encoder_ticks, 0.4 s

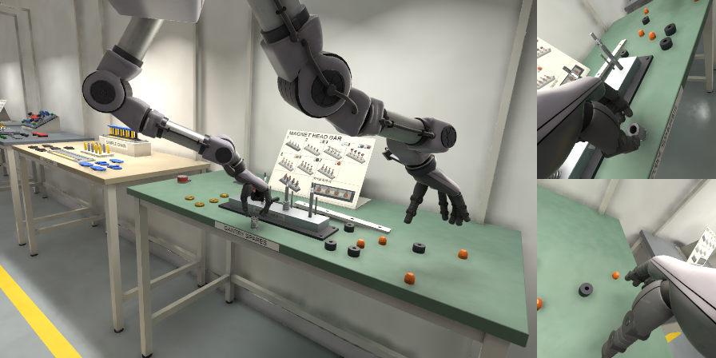R joints 32 -16 47 157 44 -164, 623 8 984, 0 0 -100, 100 0 0, 96, tips 15 -12 123, 26 105 124, 5 106 125, -16 106 122, -40 102 103. L joints -37 2 105 -1 -31 5, 241 288 912, 0 0 -100, -100 -4 0, 31, tips 15 -24 125, 23 -70 125, 5 -70 126, -11 -41 66, -27 -38 59. Torso joints 717. Base. Camera 58 -614 1235, 23 95 -23, 97 -23 5
2409,1870,2579,3834,2543,178,96,15,-12,123,26,105,124,5,106,125,-16,106,122,-40,102,103,1630,2076,3244,2032,1690,2108,31,15,-24,125,23,-70,125,5,-70,126,-11,-41,66,-27,-38,59,717,0,0,2048

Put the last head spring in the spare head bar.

2409,1870,2579,3835,2543,178,96,15,-12,123,26,105,124,5,106,125,-16,106,122,-40,102,103,1646,2074,3194,2030,1724,2108,16,16,-36,122,22,-61,124,5,-63,124,-11,-41,65,-27,-38,59,717,0,0,2048
